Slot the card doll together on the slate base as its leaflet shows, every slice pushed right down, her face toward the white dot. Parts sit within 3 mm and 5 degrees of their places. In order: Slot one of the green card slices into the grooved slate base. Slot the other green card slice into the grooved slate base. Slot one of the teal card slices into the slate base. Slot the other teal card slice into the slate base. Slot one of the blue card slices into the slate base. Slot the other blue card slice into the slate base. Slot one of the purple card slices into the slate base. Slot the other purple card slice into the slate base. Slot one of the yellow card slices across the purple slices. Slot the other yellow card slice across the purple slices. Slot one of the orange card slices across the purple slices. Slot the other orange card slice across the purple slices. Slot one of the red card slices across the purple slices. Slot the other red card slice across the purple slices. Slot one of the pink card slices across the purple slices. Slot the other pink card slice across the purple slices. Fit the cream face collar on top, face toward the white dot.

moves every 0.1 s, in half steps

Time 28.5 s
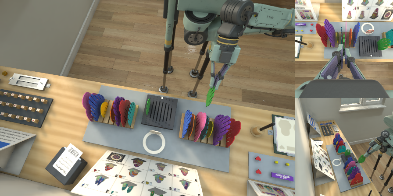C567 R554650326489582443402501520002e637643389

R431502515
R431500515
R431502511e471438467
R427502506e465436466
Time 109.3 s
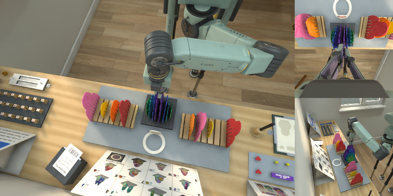C567 R503648319500600501402500520002e586619331

R499516494
hold
hold
R499500502
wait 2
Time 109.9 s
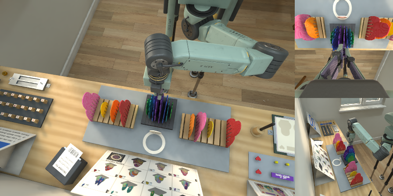C567 R502650318500600500402500520002e587620330

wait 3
R500502500
R501504498499500497500
R499506497
R498506496499500497500
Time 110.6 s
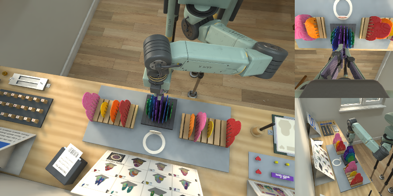C567 R503651318501600500402501520002e586620330

R498506499499502497500
R498504499
R500502500
hold
hold
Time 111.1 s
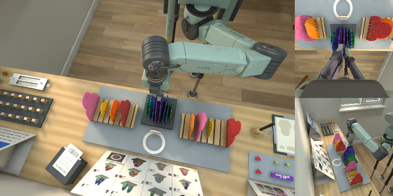C567 R502652318502600499402502521002e586620330

hold
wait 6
R498502499498498499500
R498504499
R498506499
